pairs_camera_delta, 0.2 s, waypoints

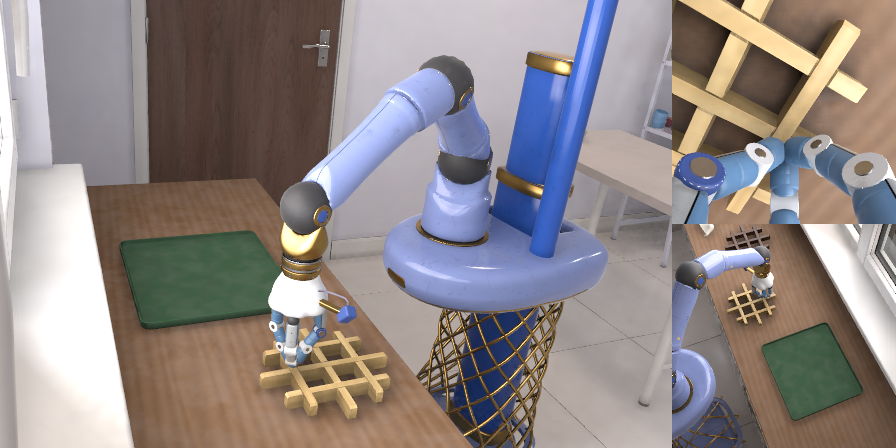R -66 206 1030, -10 91 40, -92 8 -39, 0, tips 0 -7 147, 7 4 147, -6 4 147. Base. Camera 1436, 10 -91 -40

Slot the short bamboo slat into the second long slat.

position x=+15 y=-33 z=-16 grip=+7 thumb thumb_x=+0 thumb_y=-1 thumb_z=-1 index index_x=+1 index_y=+1 index_z=-1 middle middle_x=-2 middle_y=+1 middle_z=-1 | base forward=+0 left=+0 turn_left=+0.0
